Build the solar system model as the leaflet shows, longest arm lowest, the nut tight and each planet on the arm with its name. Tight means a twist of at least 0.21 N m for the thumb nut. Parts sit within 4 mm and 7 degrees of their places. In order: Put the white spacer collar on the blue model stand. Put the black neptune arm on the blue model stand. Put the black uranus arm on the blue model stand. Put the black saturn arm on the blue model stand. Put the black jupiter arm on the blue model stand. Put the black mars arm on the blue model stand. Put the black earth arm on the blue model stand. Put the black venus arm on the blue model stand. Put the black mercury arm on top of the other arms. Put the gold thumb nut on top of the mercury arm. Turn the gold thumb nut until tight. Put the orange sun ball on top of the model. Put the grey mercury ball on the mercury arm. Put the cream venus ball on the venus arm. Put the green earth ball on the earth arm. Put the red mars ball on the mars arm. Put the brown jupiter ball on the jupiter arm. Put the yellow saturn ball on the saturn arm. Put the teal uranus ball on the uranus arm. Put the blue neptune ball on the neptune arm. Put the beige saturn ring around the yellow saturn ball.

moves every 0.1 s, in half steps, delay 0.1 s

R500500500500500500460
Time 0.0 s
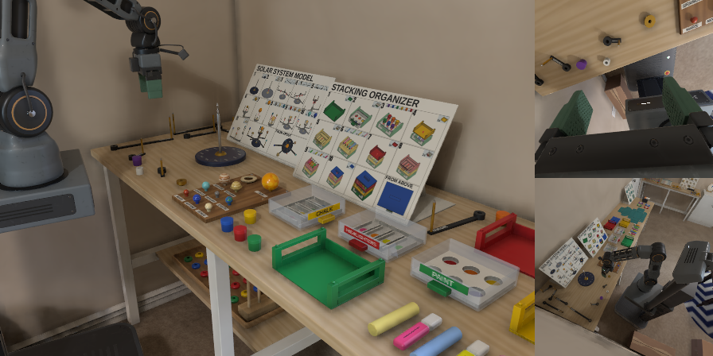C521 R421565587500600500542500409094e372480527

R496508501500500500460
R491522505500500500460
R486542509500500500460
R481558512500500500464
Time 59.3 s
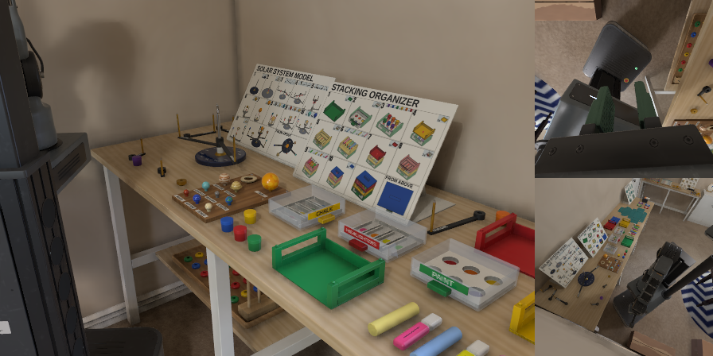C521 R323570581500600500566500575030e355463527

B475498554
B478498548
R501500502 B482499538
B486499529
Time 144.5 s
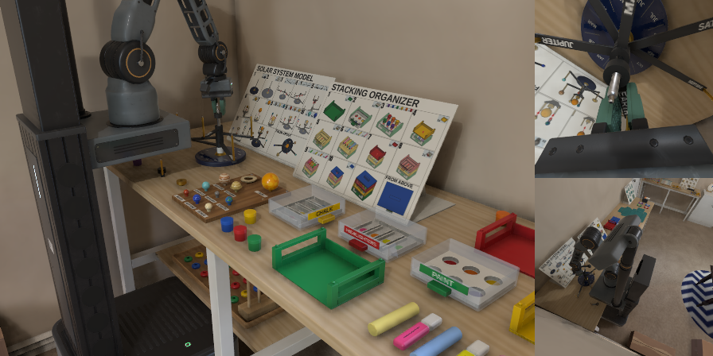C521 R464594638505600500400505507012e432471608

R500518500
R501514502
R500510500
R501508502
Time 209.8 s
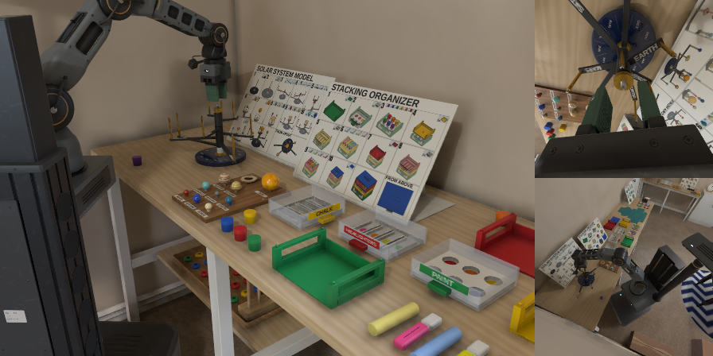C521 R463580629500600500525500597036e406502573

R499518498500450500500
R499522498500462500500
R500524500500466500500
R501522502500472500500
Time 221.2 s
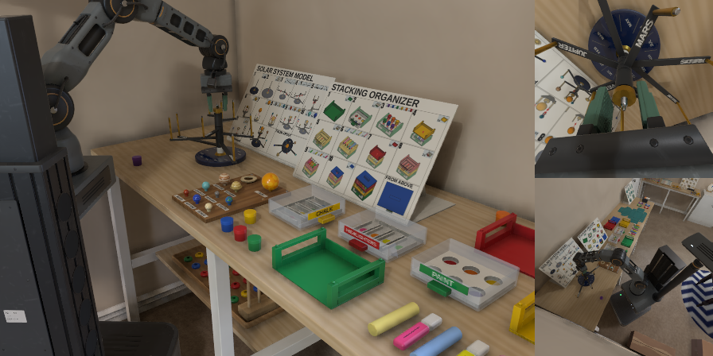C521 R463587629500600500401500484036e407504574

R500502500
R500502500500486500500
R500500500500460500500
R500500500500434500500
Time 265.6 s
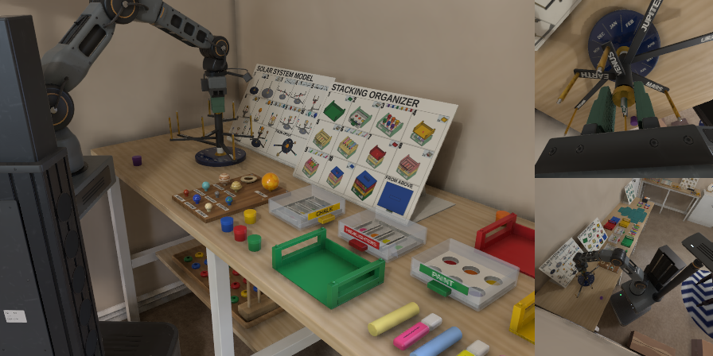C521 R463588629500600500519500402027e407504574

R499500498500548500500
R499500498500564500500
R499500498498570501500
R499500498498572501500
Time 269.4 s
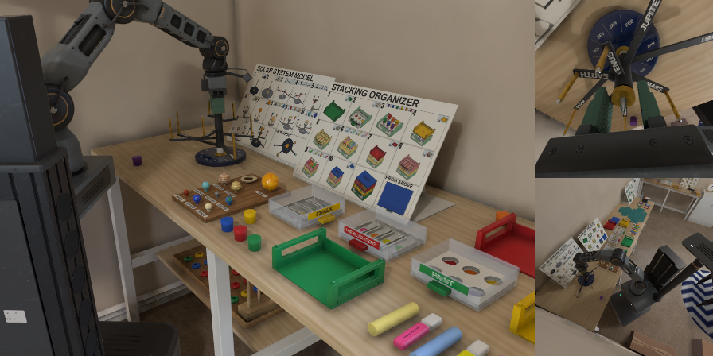C521 R463589629500600500520500402036e407504574

hold
hold
R500500500500500500496
hold
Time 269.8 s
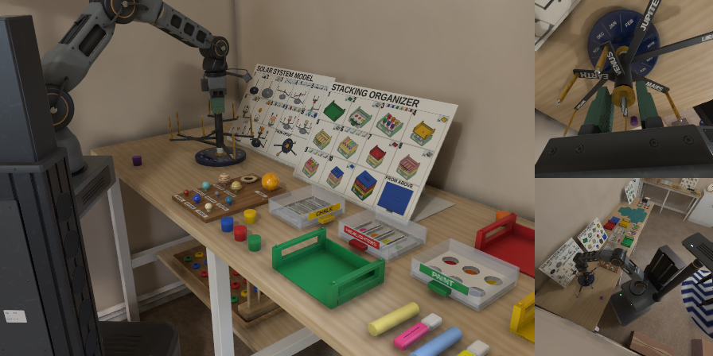C521 R463589629500600500520500402028e407504574

R500500500500500500496
hold
R500500500500500500496
hold
R500500500500510500500
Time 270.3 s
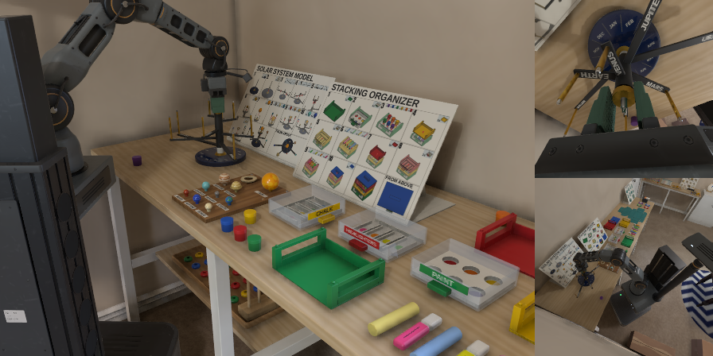C521 R463589629500600500520500402027e407505574

R499500498498528501500
R499500498498548501500
R499500498500562500500
R499500498500568500500
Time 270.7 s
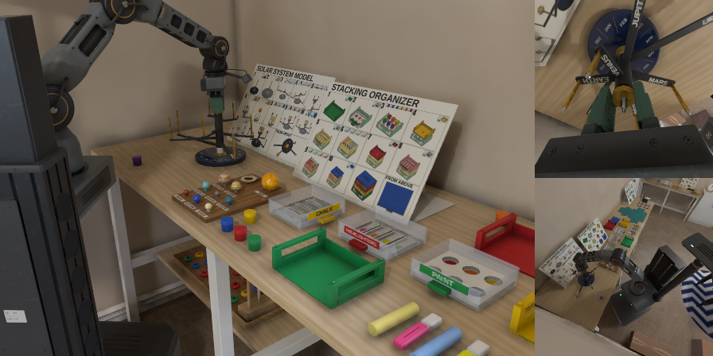C521 R463589629500600500483500401027e407504574

R499498498500570500500
R499498498500572500500
R499498498500574500500
R499498498500572500500
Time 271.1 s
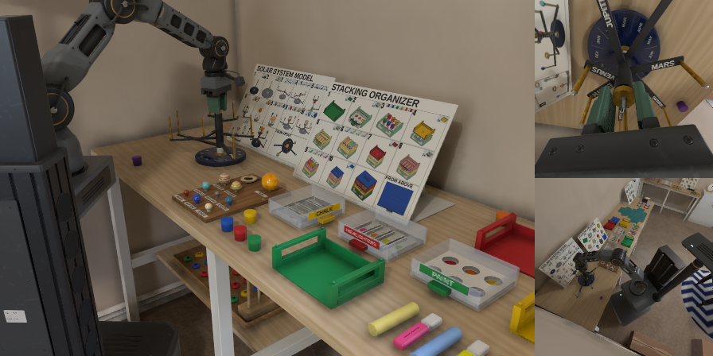C521 R463589629500600500442500419027e407504574

R499498498500572500500
R499498498500572500500
R501498497500570500500
R501498497500560500500
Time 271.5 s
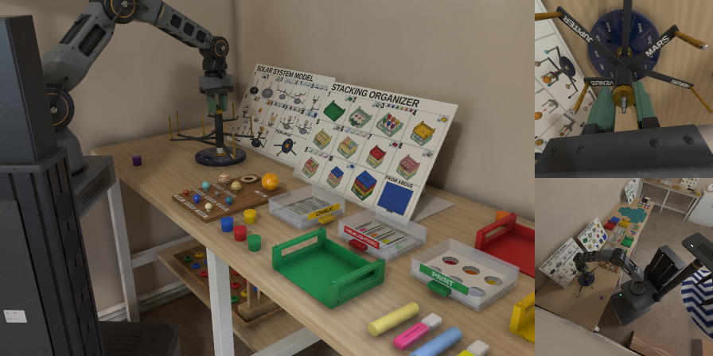C521 R463589629500600500407500462027e407504574

R501498497500548500500
R501498497500530500500
R501498497500514500500
hold
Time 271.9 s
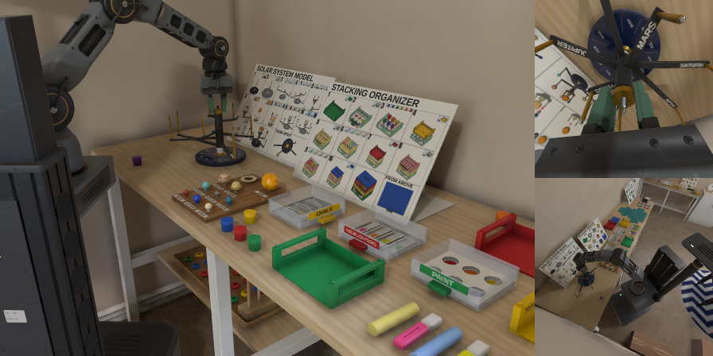C521 R463589629500600500402500480027e407504574

hold
R501498497500500500515
R501498497500500500509
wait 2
R500498500
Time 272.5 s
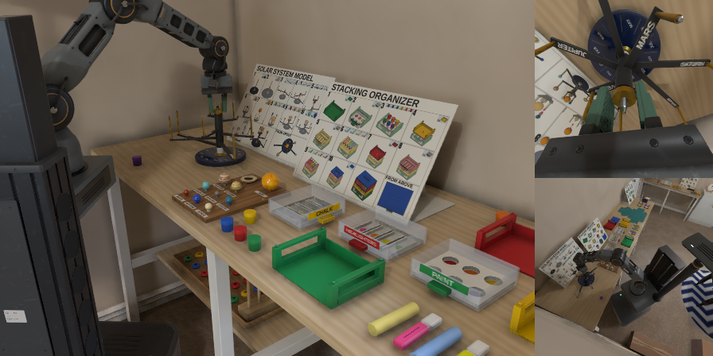C521 R463589628500600500402500481040e407504574

hold
R501500502500494500500
R500500500500472500500
R500500500500448500500
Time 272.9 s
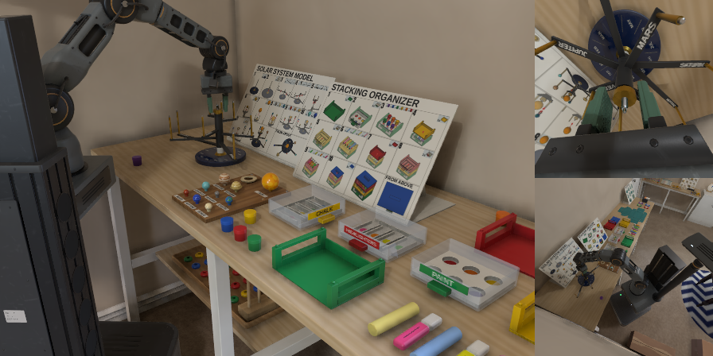C521 R463588628500600500404500473036e407504574

R500500500500422500500
R500500500500404500500
R500500500500396500500
R500500500500396500500
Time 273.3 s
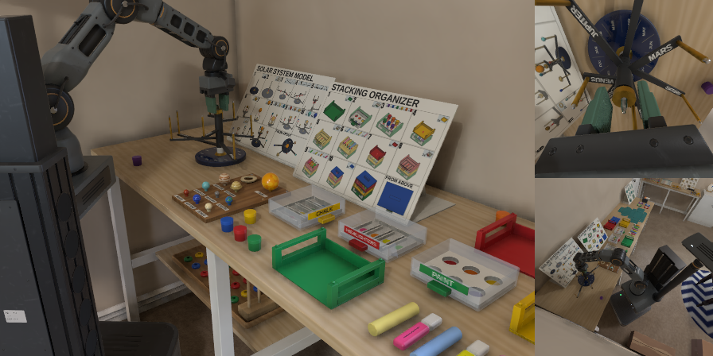C521 R463589628500600500447500415036e407504574

R500500500500396500500
R500500500500400500500
R500500500500414500500
R500500500500436500500
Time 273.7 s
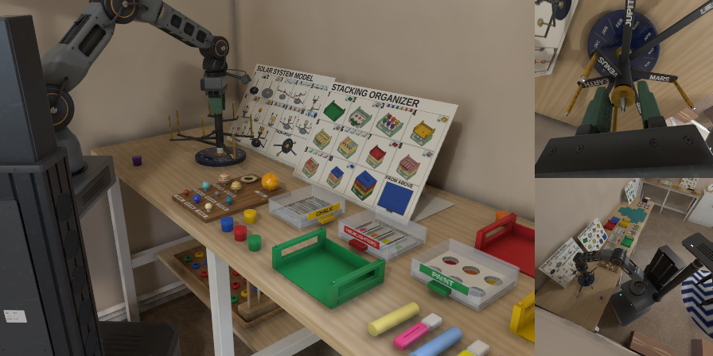C521 R463589629500600500504500400036e407504574

R500500500500464500500
hold
hold
hold
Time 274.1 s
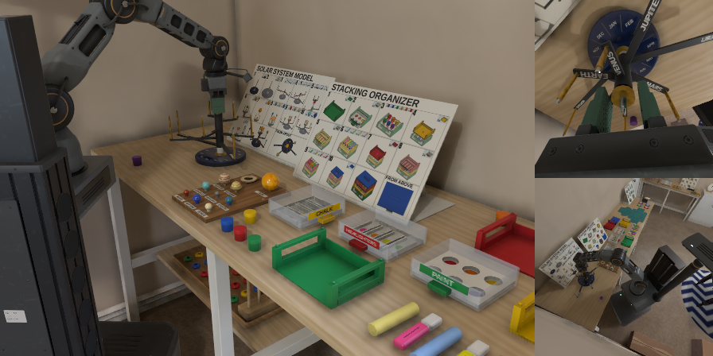C521 R463589629500600500520500402036e407504574

R500500500500500500496
hold
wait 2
R500500500500500500496
hold
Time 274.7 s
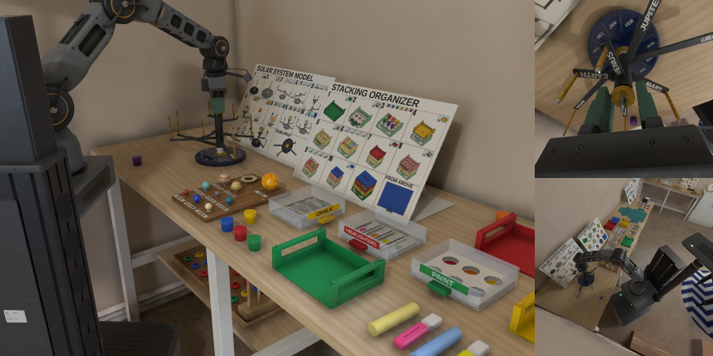C521 R463589629500600500520500402028e407504574

R499500498500500500496
hold
hold
hold
R499500498498510501496
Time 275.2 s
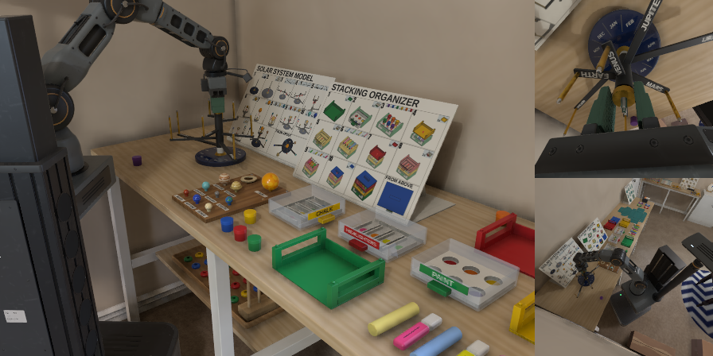C521 R463589629500600501520501402027e407504574

R499500498498530501500
R499500498498548501500
R499500498500562500500
R499498498500570500500
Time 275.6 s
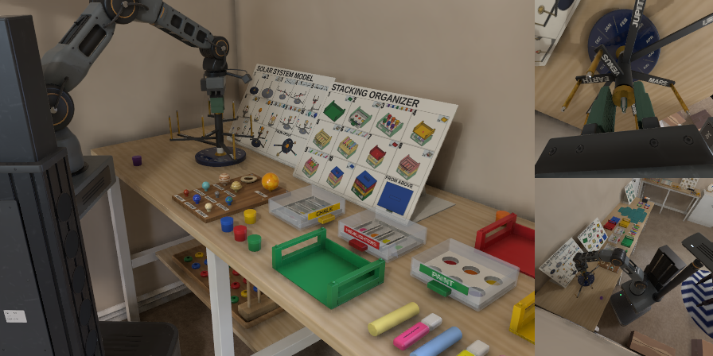C521 R463589629500600501483500401027e407504574

R499498498498572501500
R499498498498572501500
R500498500500574500500
R500498500500574500500
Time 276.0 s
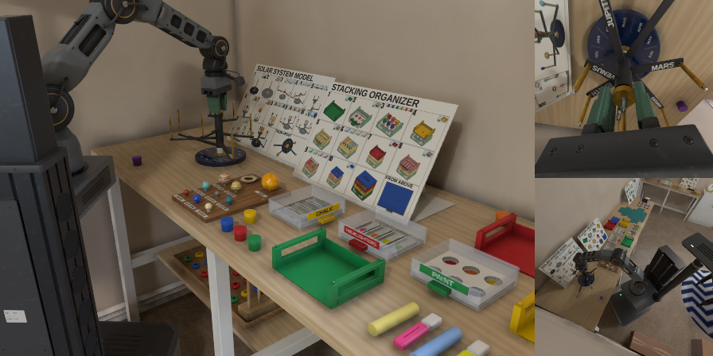C521 R463589629500600500436500423027e407504574

R502498499500572500500
R502498499500570500500
R502498499500570500500
R502498499500562500500
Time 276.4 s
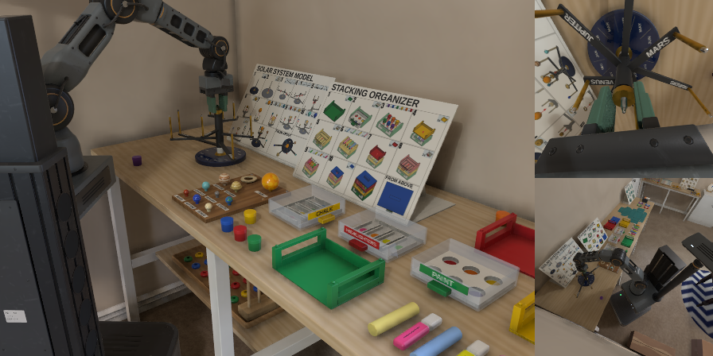C521 R463589628500600500407500462029e407505574

R500498500500550500500
R501498502500532500496
hold
hold
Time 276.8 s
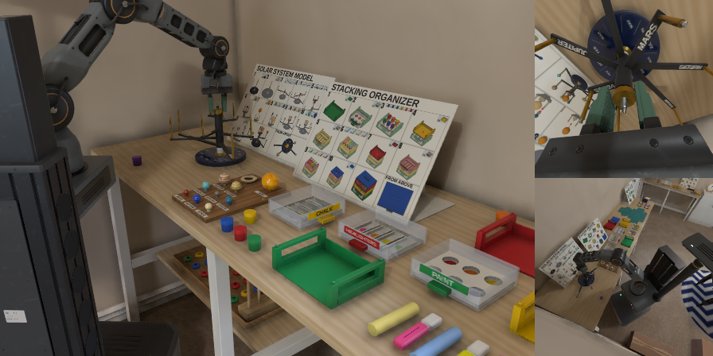C521 R463589628500600500402500480029e407505574

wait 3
R500500500500500500492
hold
R500500500500502500500
R500500500500504500500
R501500502500506500500
R501500502500508500500
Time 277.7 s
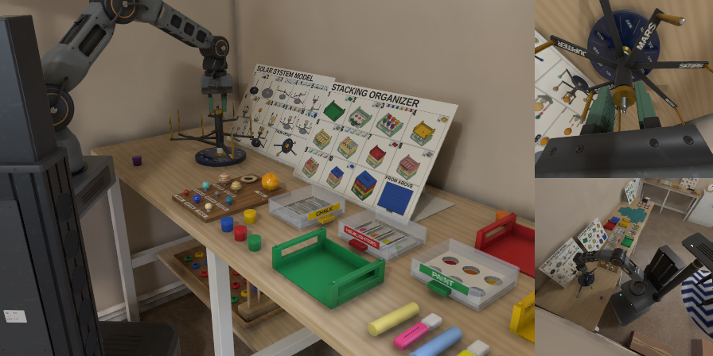C521 R463588628500600500402500482029e407505574

R501500502500510500500
R500500500500510500500
R500500500500508500500
R500500500500506500500
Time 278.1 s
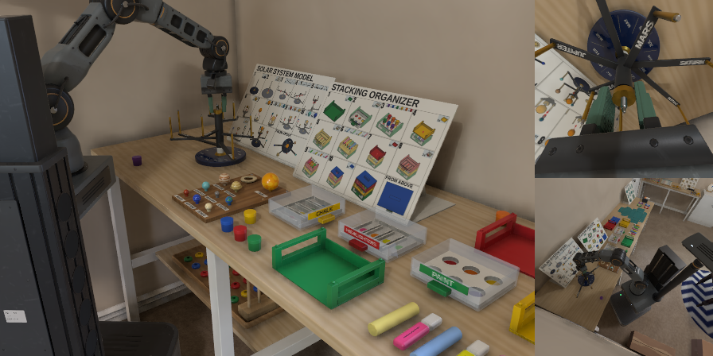C521 R463588628500600500401500486029e407505574

hold
hold
R500500500500504500500
R500500500500508500500
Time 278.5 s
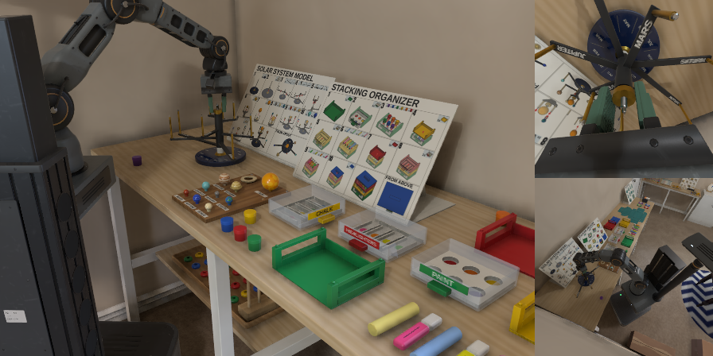C521 R463588629500600500401500488029e407505574

R500500500500508500500
R500500500500506500500
hold
R500500500500504500500
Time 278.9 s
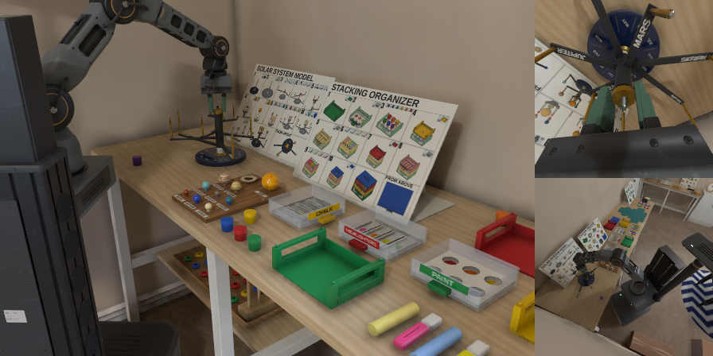C521 R463588629500600500400500492029e407505574

hold
hold
R500500500500500500514
R500500500500500500507
hold
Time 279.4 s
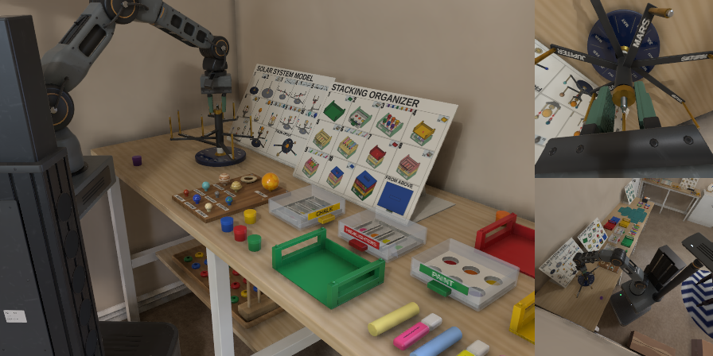C521 R463588629500600500400500493030e407505574

hold
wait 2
R500500500500498500500
R500500500500482500500
R500500500500464500500
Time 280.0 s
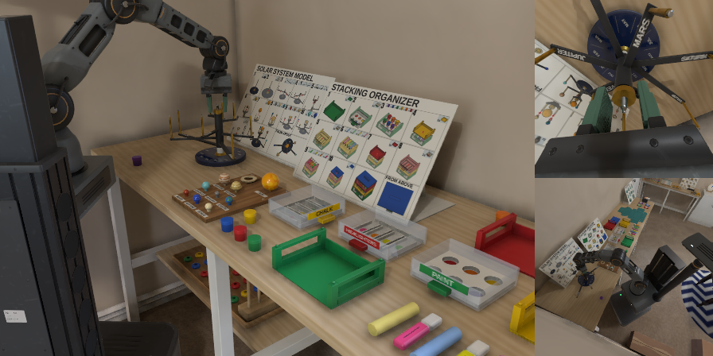C521 R463589629500600500400500491036e407505574

R500500500500444500500
R500500500500434500500
R500500500500440500500
R500500500500454500500
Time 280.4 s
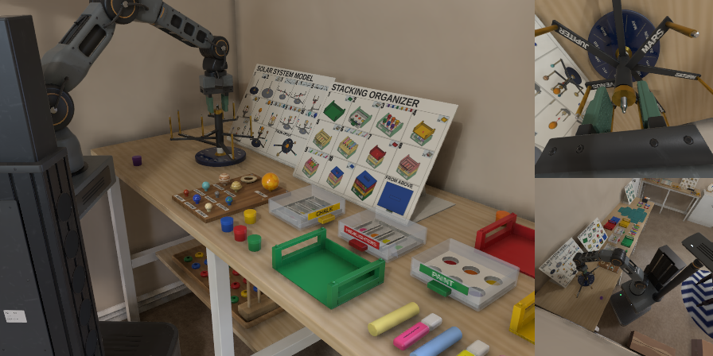C521 R463589629500600500412500453036e407505574

R500500500500474500500
hold
hold
R500500500500500500493
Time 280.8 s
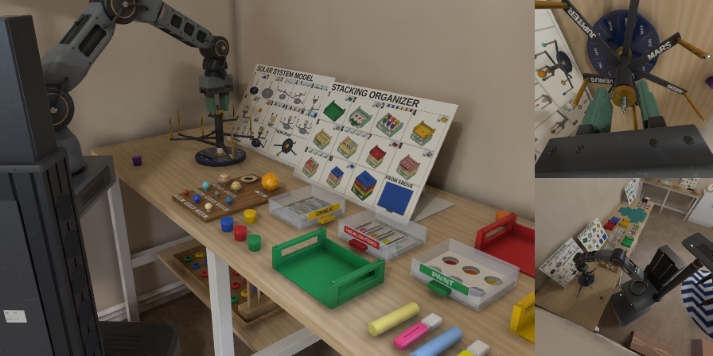C521 R463589629500600500421500439036e407505574

hold
hold
hold
R500500500500500500493
hold
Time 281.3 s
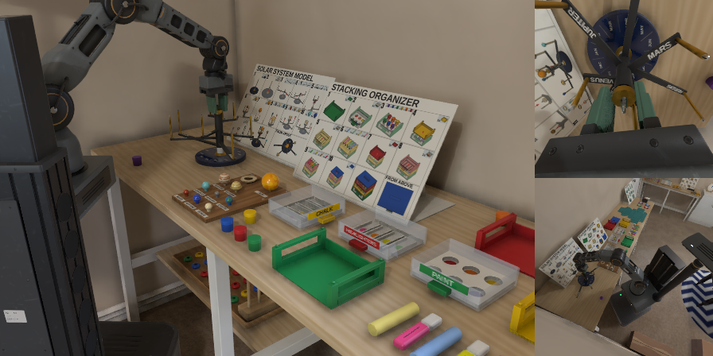C521 R463589629500600500421500439028e407505574

hold
R499500498500500500493
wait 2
R499500498500508500500
R499498498500516500500
R499500498500522500500
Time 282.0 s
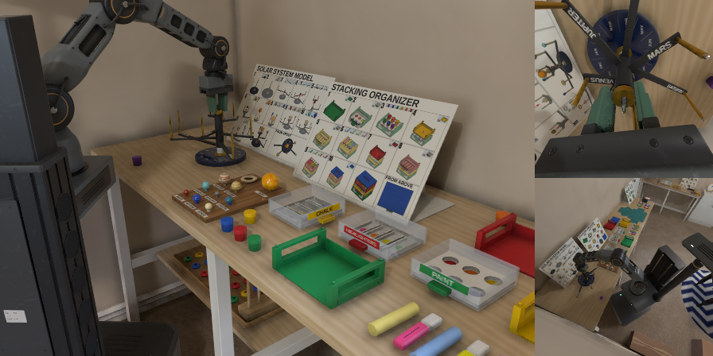C521 R463589629500600500419500442027e407505574

R499500498500522500500
R499500498500516500500
hold
hold
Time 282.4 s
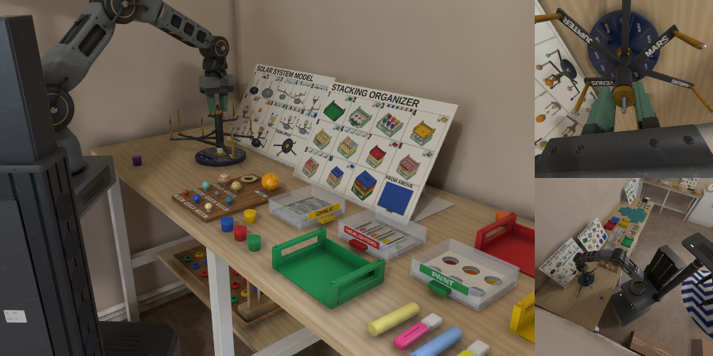C521 R463589628500600500413500451027e407504574

R500500500500504500532
hold
hold
hold
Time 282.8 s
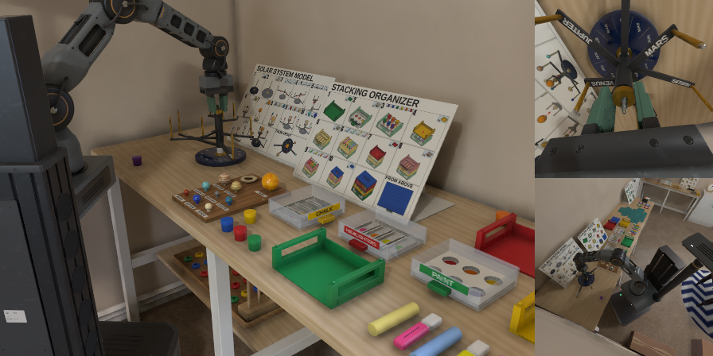C521 R463589628500600500412500452041e407504574

hold
hold
hold
hold
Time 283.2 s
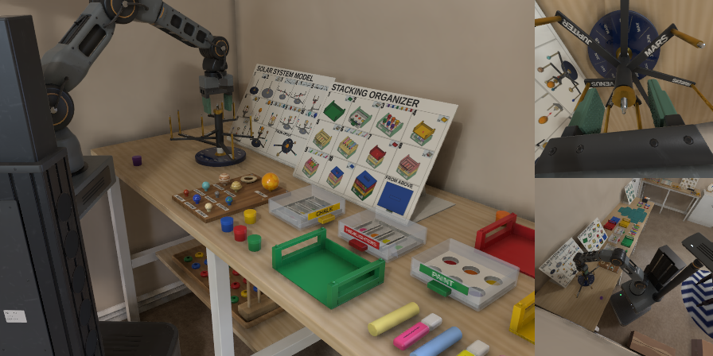C521 R463589628500600500412500453059e407504574

R500488500
R498476501
R498462501
R500454500
R506456492500506500500
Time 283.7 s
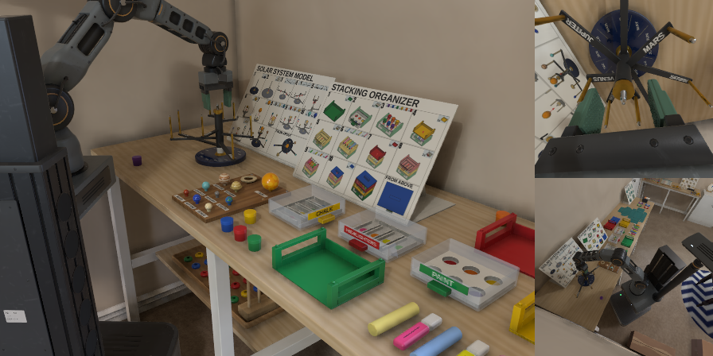C521 R463583629500600500412500453059e406502573

R510464480500514500500
R518482463500522500500
R525496452500530500500
R531504444500534500500
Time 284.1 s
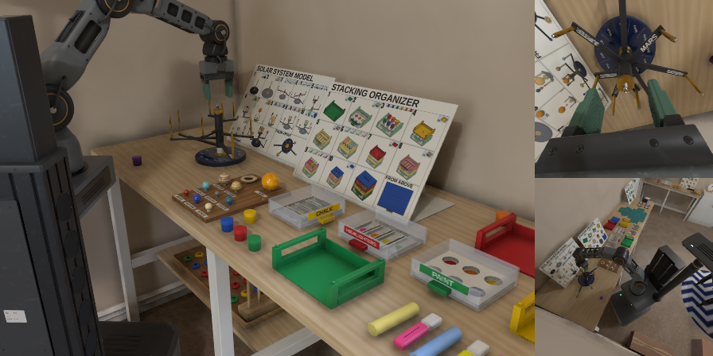C521 R466577623500600500407500463059e406500569

R531506444498536501500
R529504445500536500500
R529504447500534500500
R529504447500534500500
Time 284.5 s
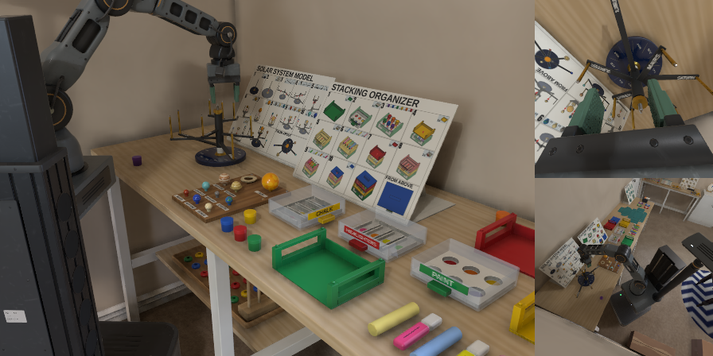C521 R472578612500600500401500488059e408499564

R529504447500534500500
R529504445500534500500
R528506443500534500500
R527508445498534501500
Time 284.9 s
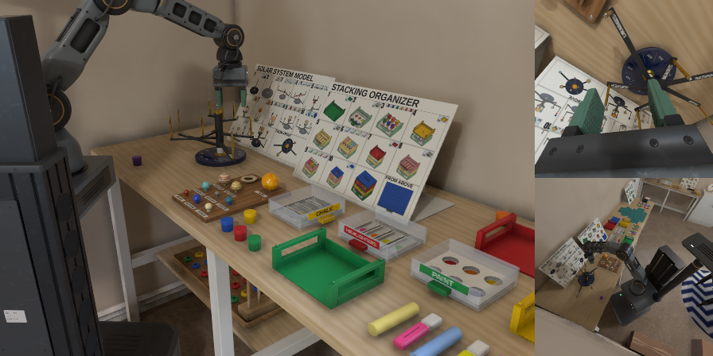C521 R478579600500600501401500513059e410498560

R527508447498534501500
R527508447500534500500
R527512445500530500500
R531520438
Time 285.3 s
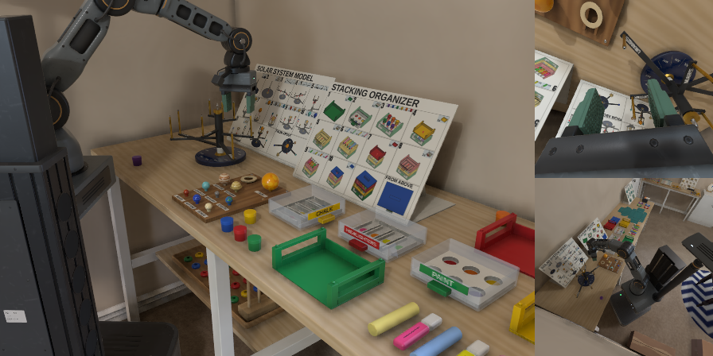C521 R484581589500600500407499537059e413499556

R537530432499498498500
R540540427499486498500
R539546425500480500500
R540548422500478500500
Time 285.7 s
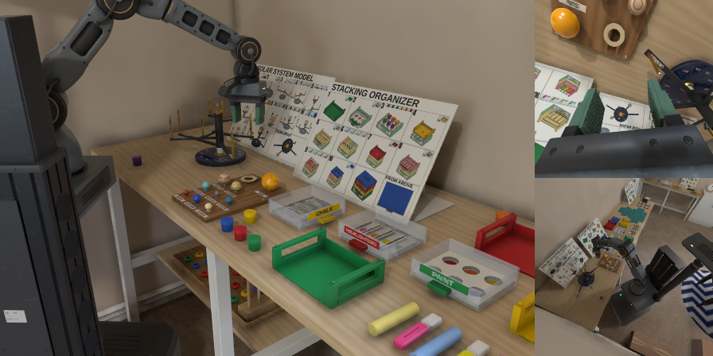C521 R492589573500600500406500533059e419503551

R541550418500476500500
R541550416500476500500
R540550420500478500500
R532552435499484498500
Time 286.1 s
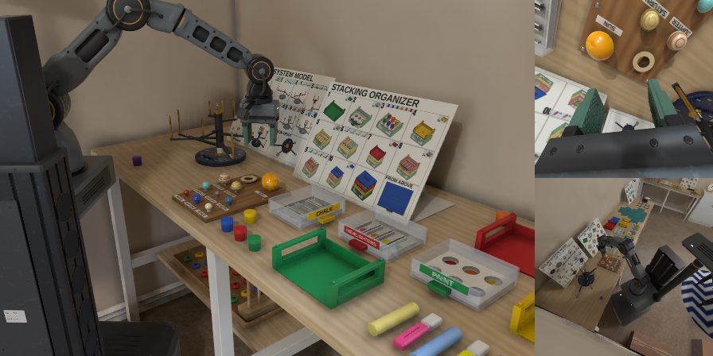C521 R500598558499600501402499519059e427510544

R520552458499488498500
R509550481
R502546493
R500536500
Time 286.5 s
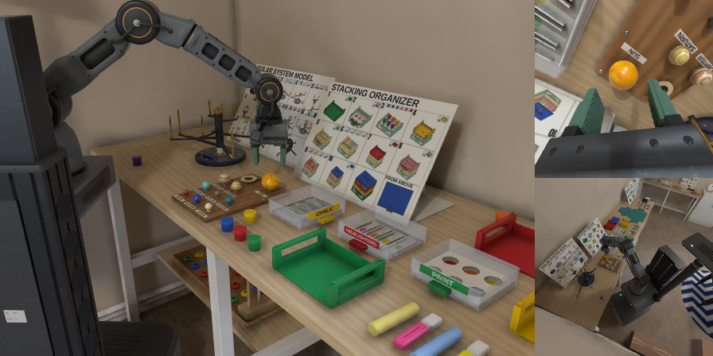C521 R504610550500600501401500511059e432515542

R500526500
R501518502
R499516503
R499514503
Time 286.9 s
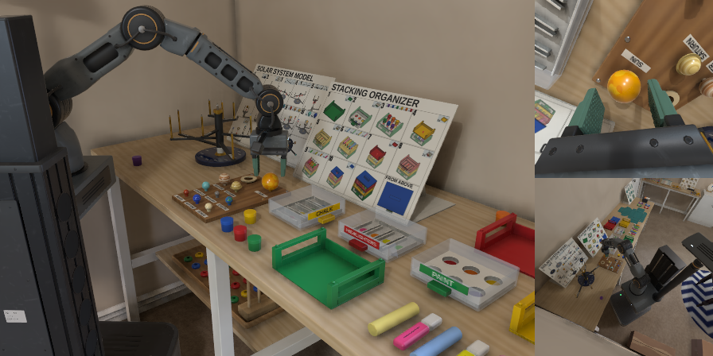C521 R504614550500600500401500512059e433518542

R498514501
R500510500
R500506500
hold
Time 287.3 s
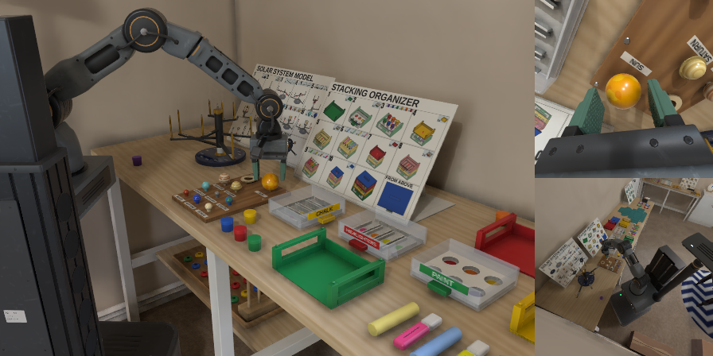C521 R504616550500600500401500512059e434519543

R500502500
hold
hold
R501504502
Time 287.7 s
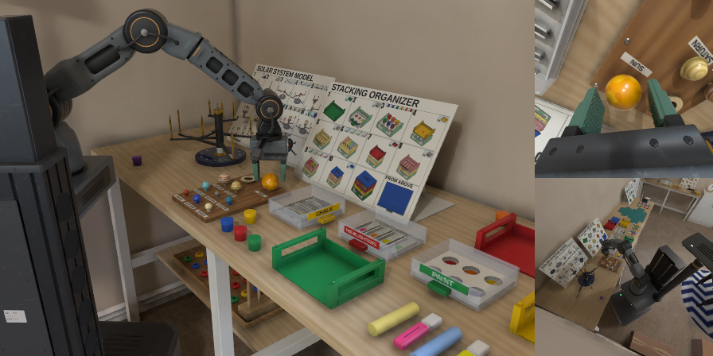C521 R504617550500600500401500512059e434519543

R501510502
R501518502
R500520500
R500518500
